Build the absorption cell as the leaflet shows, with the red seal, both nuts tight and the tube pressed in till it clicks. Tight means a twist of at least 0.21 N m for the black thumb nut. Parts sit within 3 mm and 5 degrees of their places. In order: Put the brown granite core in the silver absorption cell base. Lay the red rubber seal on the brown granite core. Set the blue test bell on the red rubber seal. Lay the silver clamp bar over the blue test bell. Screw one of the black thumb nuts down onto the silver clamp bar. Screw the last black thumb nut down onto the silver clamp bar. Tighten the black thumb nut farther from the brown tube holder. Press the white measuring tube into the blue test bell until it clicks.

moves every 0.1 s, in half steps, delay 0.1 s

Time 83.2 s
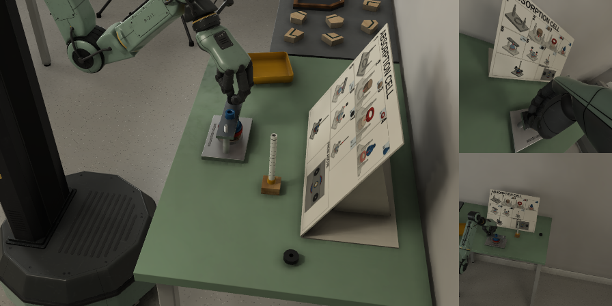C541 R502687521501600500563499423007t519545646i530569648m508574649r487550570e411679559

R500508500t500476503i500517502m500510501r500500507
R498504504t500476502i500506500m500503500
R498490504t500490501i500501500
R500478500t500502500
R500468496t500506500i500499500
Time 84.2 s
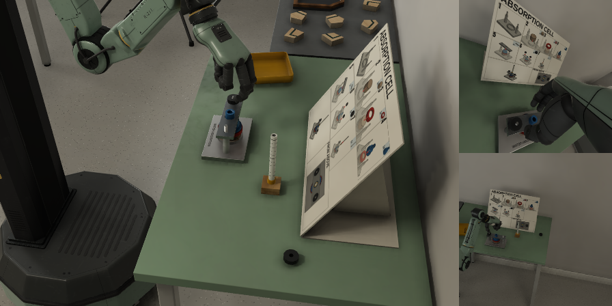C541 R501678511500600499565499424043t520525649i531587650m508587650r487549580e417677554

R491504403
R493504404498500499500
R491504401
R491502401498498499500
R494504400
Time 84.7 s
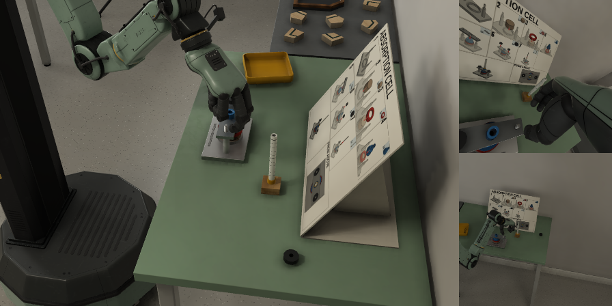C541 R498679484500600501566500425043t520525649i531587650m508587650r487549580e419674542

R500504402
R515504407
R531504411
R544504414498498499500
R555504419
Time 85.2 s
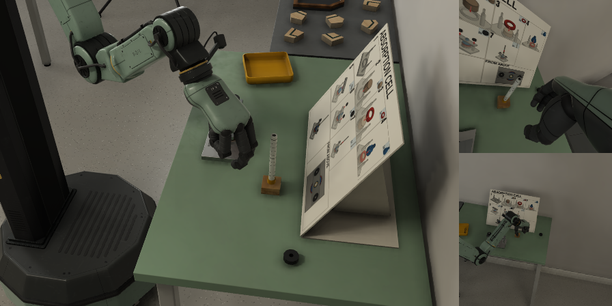C541 R501680455500600501567501426043t520525649i531587650m508587650r487549580e427664524

R559504421
R559504421
R554504427
R549502434497498497500
R546502441
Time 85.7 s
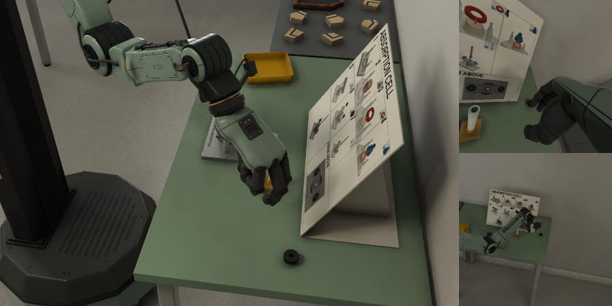C541 R515682435499600501568502427043t520525649i531587650m508587650r487549580e436651512

R541502448
R537502453496500498500
R534502456
R531500461
R522500472
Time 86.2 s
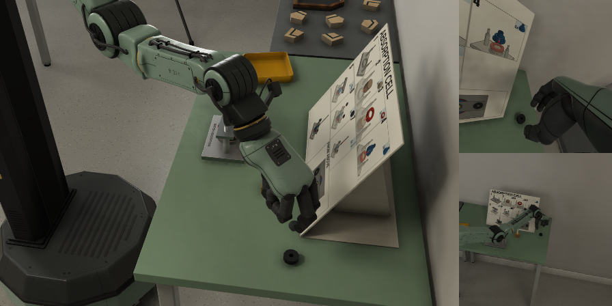C541 R526682419500600501569501427043t520525649i531587650m508587650r487549580e444632501

R511500489
hold
R503500503
hold
R502502501
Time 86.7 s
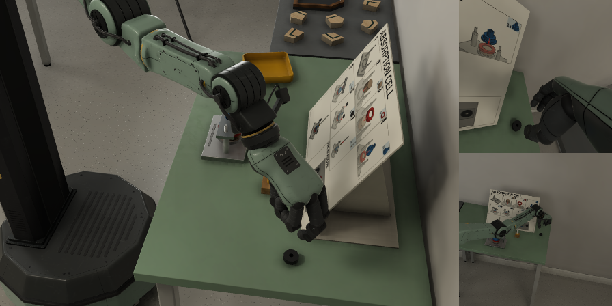C541 R528682416500600500569500427043t520525649i531587650m508587650r487549580e447625498

R502516501e500514500
R502532501e500530500
R500546500e500540500
R500548500e500540500
R500542500e500538500
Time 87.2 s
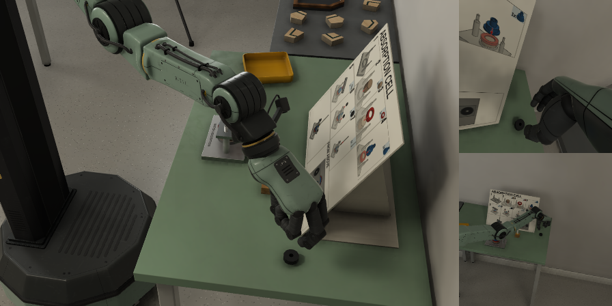C541 R529691416500600500569500427043t520525649i531587650m508587650r487549580e447633498

R500536500e500538500
R500534500e500540500
R500526500e500540500
R500512500e500524500
hold
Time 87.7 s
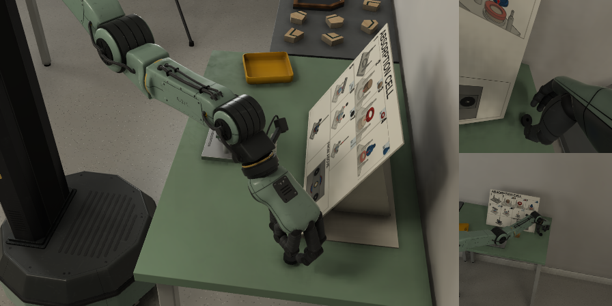C541 R529699416500600500569500427043t520525649i531587650m508587650r487549580e447642498

hold
hold
hold
R500518500
R500532500
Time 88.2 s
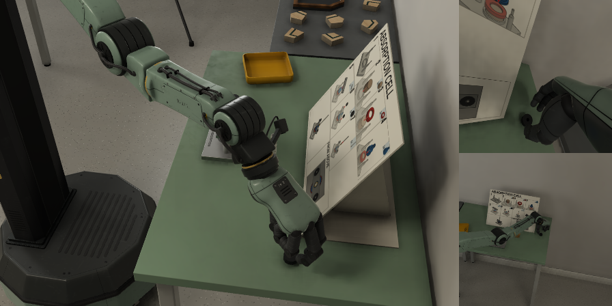C541 R529699416500600500569500427043t520525649i531587650m508587650r487549580e447642498

R499534502
R500526500
R500516500
hold
hold
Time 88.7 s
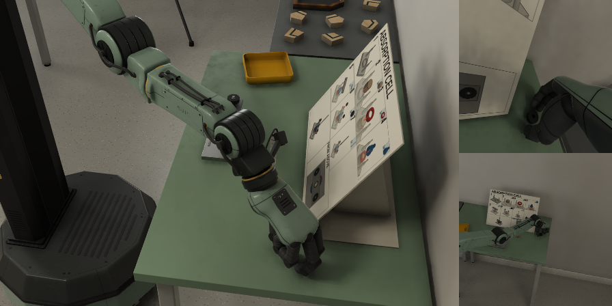C541 R529707416500600500569500427043t520525649i531587650m508587650r487549580e447641498

R499502502t500501500i500498500m500499500
R499504502t500504500i500495500m500495500
Ri500495500
Rt499505500i500495500m500495500
R500500500t499504500i500495500m500495500
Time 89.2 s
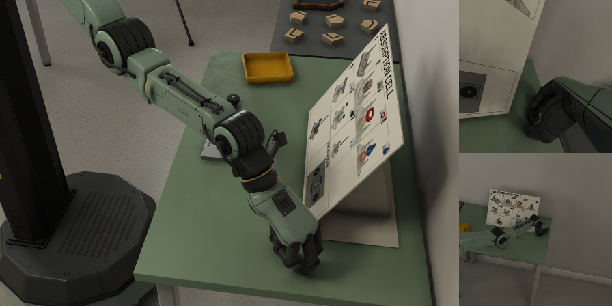C541 R529707416500600500569500427035t520528649i531582650m508582650r487549580e447642498

Rt500504500i500495500m500495500
Rt500504500i500494500m500495500
Rt500505500i500494500m500495500
Rt500505500i500494500m500495500
Rt500501500i500498500m500499500
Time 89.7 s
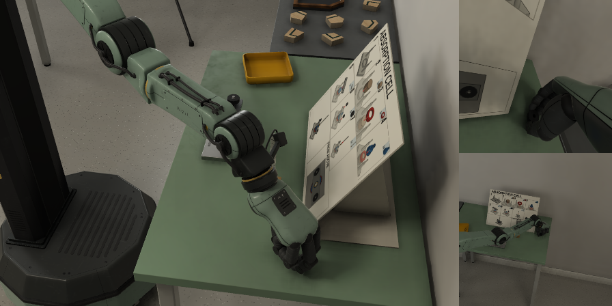C541 R529707416500600500569500427023t519533649i531575651m508575650r487549580e447642498

Rt501506499i499497499m500498499r500500499
Rt501512497i499495498m500497498r500500496
Rt502515496i499493498m500495498
Ri499493498r500500496
Rt501514497i499491498m499493498r500500497
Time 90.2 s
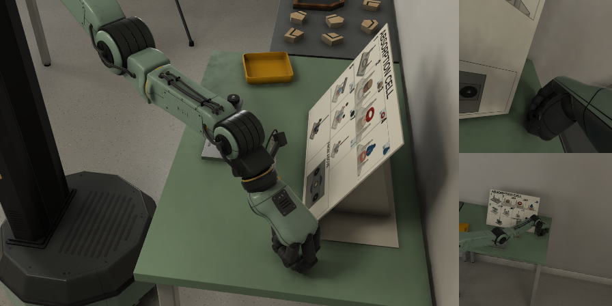C541 R529707416500600500569500427021t519535649i531575651m508575650r487549576e447642498

R500494500r500500497e501490498
R500482500t501512497i499492497m500494498r500500497e501478498
R500468500t501510498i499494498m500496499r500501497e500468500
R499458502m500496498r500501497e500460500
R499450502r500501497e500458500
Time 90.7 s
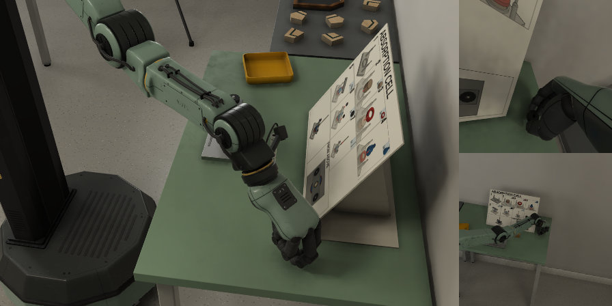C541 R529701416500600500569500427021t519534649i531574650m508574650r487550571e447635498

R500446500t502511497r500501497e500458500
R500452500e500458500
R500454500e501456498
R500458500r500501499e501456498
R500458500e501458498
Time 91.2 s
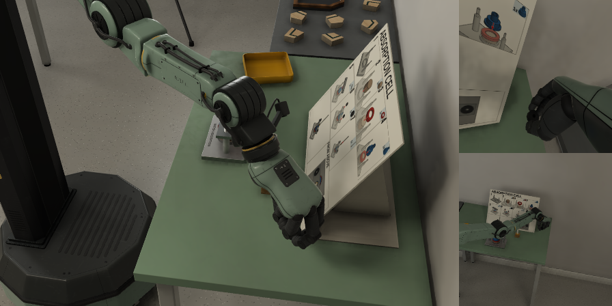C541 R529688416500600500569500427021t520534649i531574650m508574650r487551568e447626498

R499460502e500460500
R500458500e500458500
R500460500e501458498
R500460500e500460500
R500458500e500460500
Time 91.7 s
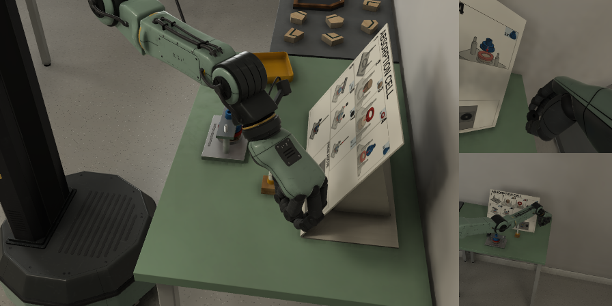C541 R529677416500600500569500427021t520534649i531574650m508574650r487551567e447614498

R500458500e500460500
R499464502e500460500
R499472502e501454498
R500484500e501468498
Re501490498
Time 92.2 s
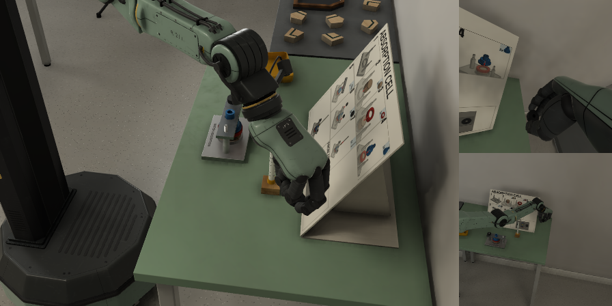C541 R529667416500600500569500427021t520534649i531574650m508574650r487551567e447602498

hold
hold
hold
hold
R491500516500492500500
R481500529500482500500
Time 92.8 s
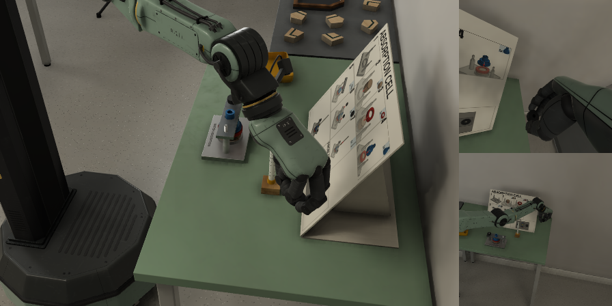C541 R528667416500600500569500428021t520534649i531574650m508574650r487551567e446604499

R470504540500474500500i498493498m500496499
R466500546500470500500t501513497i498492498
R461502553502466501500t501515496i498491497m500495498
R459502557502464501500
R458504558502462501500
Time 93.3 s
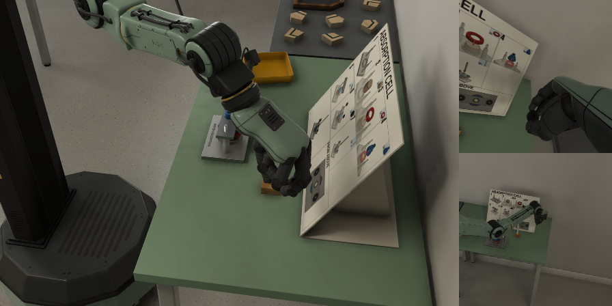C541 R521668427500600499584499446021t519534649i531574651m508574650r487551567e438620505

R458504558502462501500
R458502558504464502500
R458502558504464502500
R462502560503462499500
R467504562502462501500
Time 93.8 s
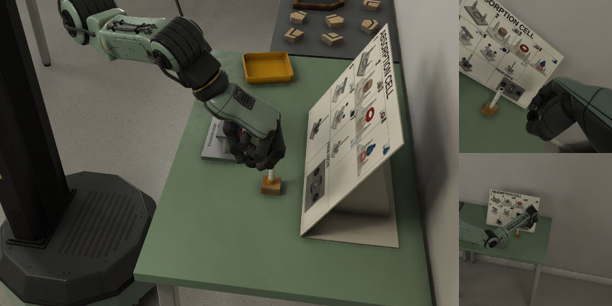C541 R508668444501600499598499482021t519534649i531574650m508574650r487551567e426634512

R474502563504462502500
R477502566504462502500
R480502568502464501500
R486502570502464501500
R488502571504462502500
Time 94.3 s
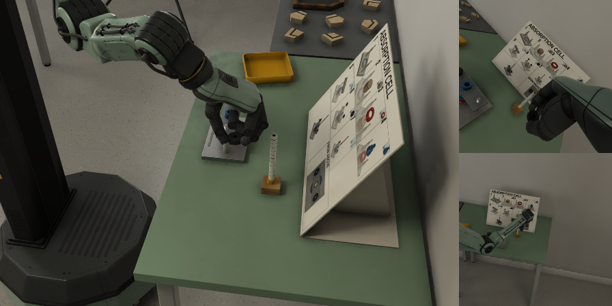C541 R502669461501600499599499514021t519534649i531574650m508574650r487551567e423639517

R490502572504462502500
R491502572502462501500
R490502572502462501500
R489504567502464501500
R490510561501464503500
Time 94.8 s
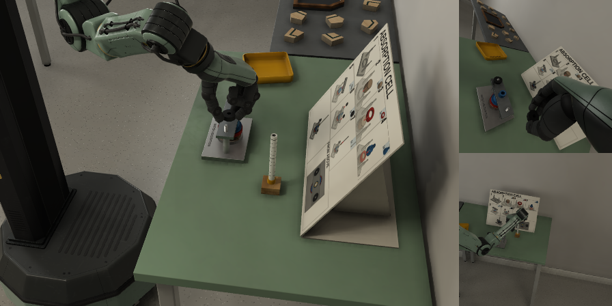C541 R499670482501600499586499551021t519534649i531574650m508574650r487551567e422643524

R493528549502472501500
R494548541502482501500
R496554526t502513497i499492498
R500546511502498501500t502510498i499493498m500496499
R499528502
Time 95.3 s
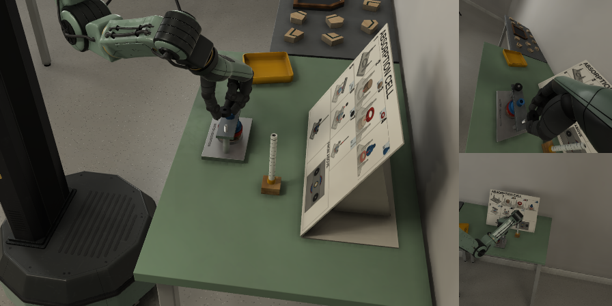C541 R497680493500600500576500566021t519534649i531574650m508574650r487551567e420646529

R500510500
hold
hold
R503504499
R504510500
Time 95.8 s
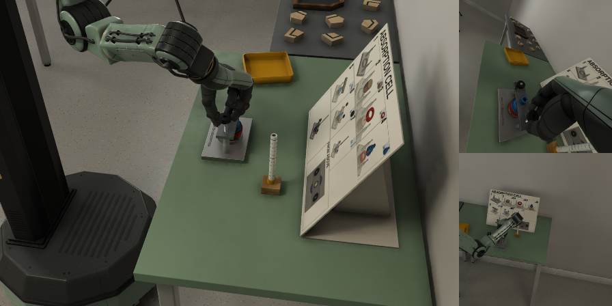C541 R497683493500600501576500566021t520534649i531574650m508574650r487551567e420646529

R504510500
R503506499
hold
R499502502
hold
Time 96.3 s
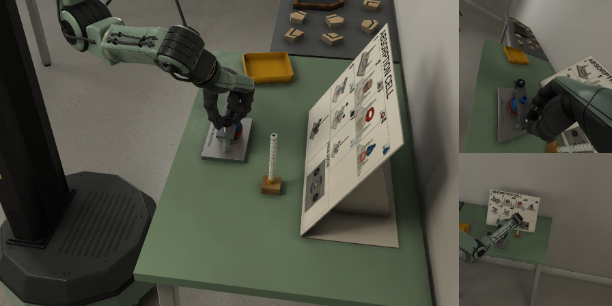C541 R498685493500600501576500566021t520534649i531574650m508574650r487551567e420646529

R497504501
R498504499
R498504499t501512497
Rt501511497
R502502501
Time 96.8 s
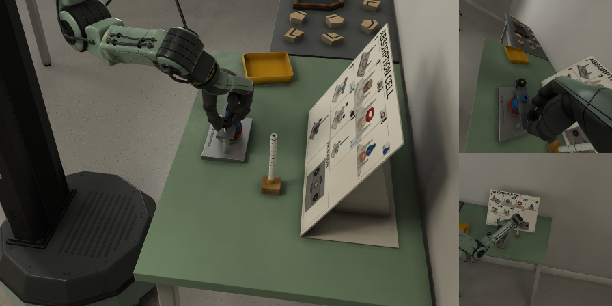C541 R497686492500600501576500566021t520534649i531574650m508574650r487551567e420646529

hold
Rt501511498
hold
hold
R500508500
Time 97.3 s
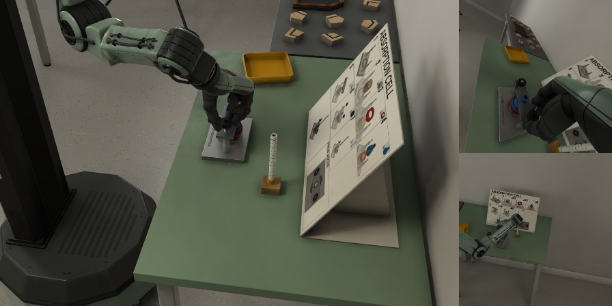C541 R498686493500600500576500566021t520533649i531574650m508574650r487551567e420646529

R500516500500502500500
R500514500500514500500
R500504500500532500500
R499502502498556499500t501513497
R502502501498576499500t502515496i499492498m499496498
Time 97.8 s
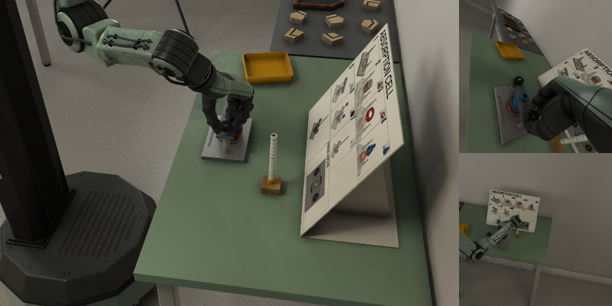C541 R498688492500600500589500545021t519533649i531574650m508573650r487551567e415650535

R502502501500580500500m499495498
R499502502500578500500
R500500500498558499500
R502500501499526497500
hold
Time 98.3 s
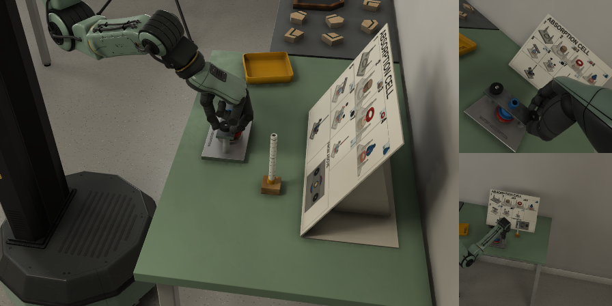C541 R498688493500600500600500490021t519534649i531573650m508573650r487551567e407655546

R502500501500502500500
hold
hold
R501500503500502500500t502508499i499496499m500498499
R499500502500504500500t500501500i500501500m500500501
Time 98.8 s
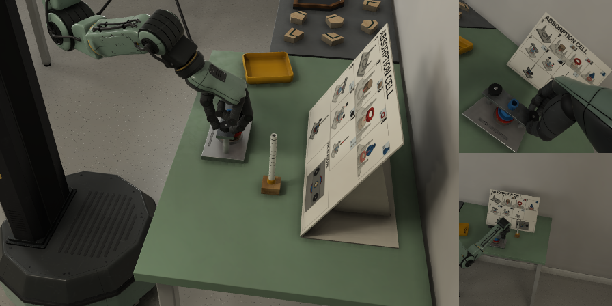C541 R498688493500600500599500489021t518533649i531573650m508573650r487551567e407656546

R500500500500506500500t500499500m500501500
R500500500500506500500i500501500
R499500502500506500500t501500500i500501500m500501500
R502500501t501499500m500501500
R514498497500502500500t501496500i500505500m500506500r500500501
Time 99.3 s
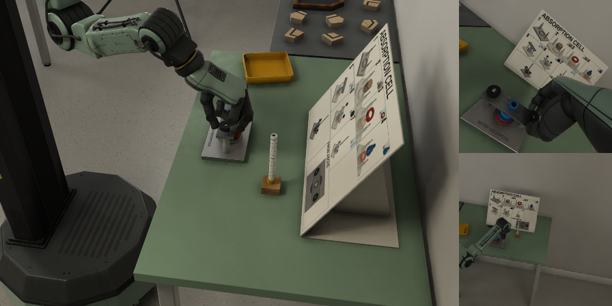C541 R498688493501600500599499484025t518531649i531575651m508575650r487551567e406656547

R528494496t501492499i500510499m500510499r500498506
R527496507t501492499i500511500m500510500
R525498517r500499506
R528498516498500499500t503503499r500499506
R530498506t502506499r500499506
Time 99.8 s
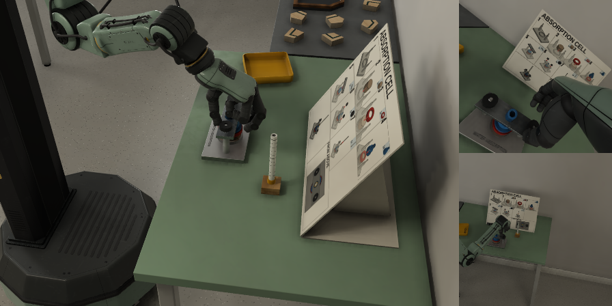C541 R503687495500600501599500483052t519515649i531587650m508586650r487549574e409655547

R531498493t501510499
R526498478t499512499
R516498468t496512499
R503500462t492510499
R488500462t489505500
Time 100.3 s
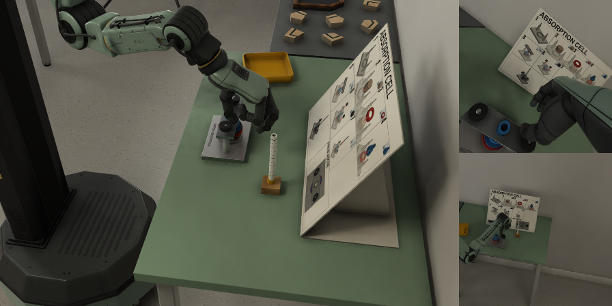C541 R510687491500600500598500482038t526530647i531587650m508586650r487548579e414653543

R475500472t489499501
R468500489t492495501
R467500506t494491501
R474502520t499492501
R483502525t502492501
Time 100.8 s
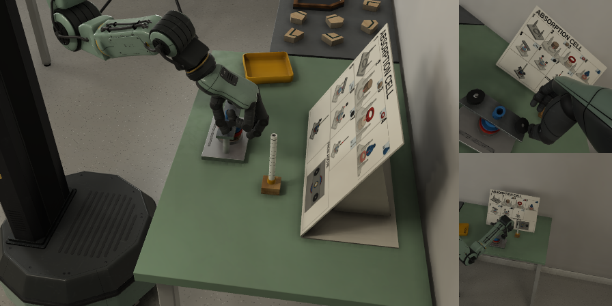C541 R503687488501600500599499483038t512530647i531587650m508586650r487548579e411654543

R494504530t506492502
R508504532t509495501
R521502528t511499501
R530502517t511504501
R534502501t508508500
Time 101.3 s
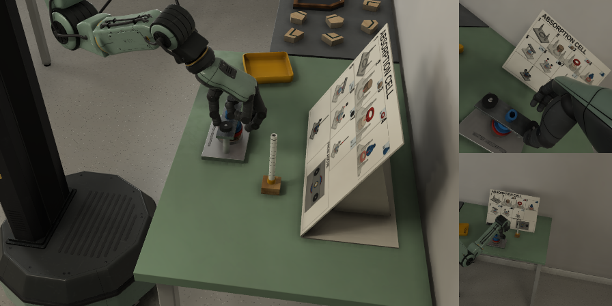C541 R504687495500600500599500483053t518514649i531587650m508586650r487548579e409655547

R532502485t504511499
R522500472t499511499
R511498468t495510499
R497498466t493506499
R481500468t490501500
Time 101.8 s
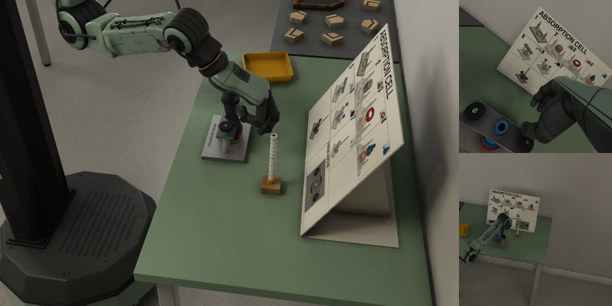C541 R510688491500600500599500483039t528529648i531587650m508586650r487548579e414653543

R472502480t491497500
R466502494t491492501
R468502510t494488502
R475502524t499486502
R487502531t503487502
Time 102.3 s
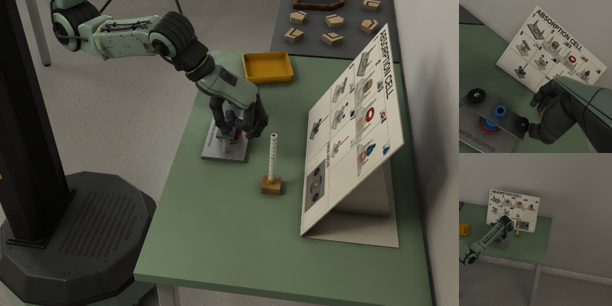C541 R502687489501600500599499483040t511527648i531587650m508586650r487548579e410654544

R499502534t507490501
R514502530t509496501
R526502522t508501501
R532500507t507505500
R533500494t505509500
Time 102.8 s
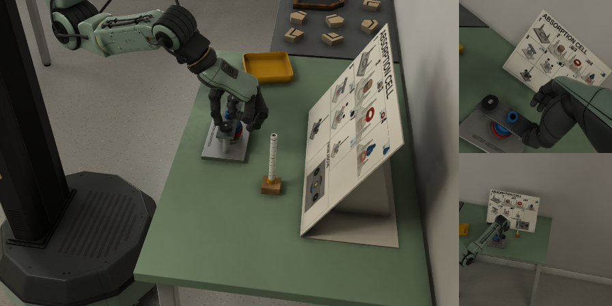C541 R505688495500600500599500483055t519513649i531587650m508586650r487548579e409655547

R527500481t502512499
R519498471t497513499
R504498465t494511499
R489498463t491508499
R476498468t489501500
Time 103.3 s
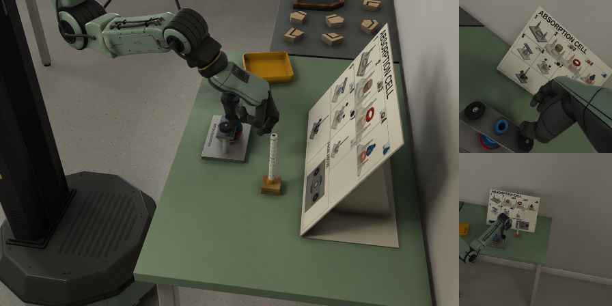C541 R509688490500600500598500482037t529530648i531587650m508586650r487548579e414653543

R468498482t488495501
R477500493t489490501
Rt493486502
R498502504t498488501
Rt501492501
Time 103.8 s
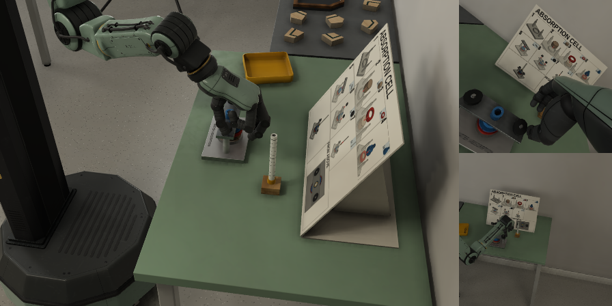C541 R504687487501600500599499483042t514525648i531587650m508586650r487548579e412653542

Rt503496501
Rt505498501
R494500504t505500500
R482500512t506501500
R478500521t506500500
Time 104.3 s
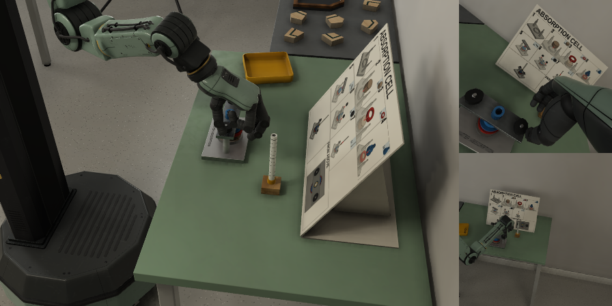C541 R503688488501600500599499483045t515522649i531587650m508586650r487548579e411654543

R485500531t507500500
R499502534t508501500
R513502531t508503500
R526502522t506505500
R533502509t503506500
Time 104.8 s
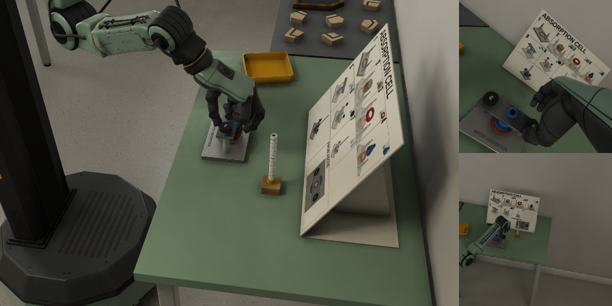C541 R503688495500600500599500483049t523518649i531587650m508586650r487548579e409655547

R532500496t500507500
R526500485t498508499
R517498475t496507499
R505498467t493506499
R492500466t491501500
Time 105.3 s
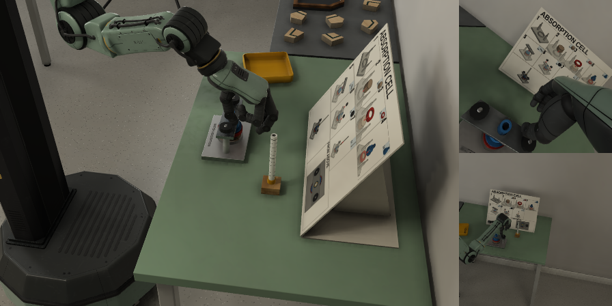C541 R509688492500600500599500483040t528528648i531587650m508586650r487548579e414653544

R478500469t490497500
R470502483t492494501
R466502499t494489501
R470500514t498488502
R477502525t501487502
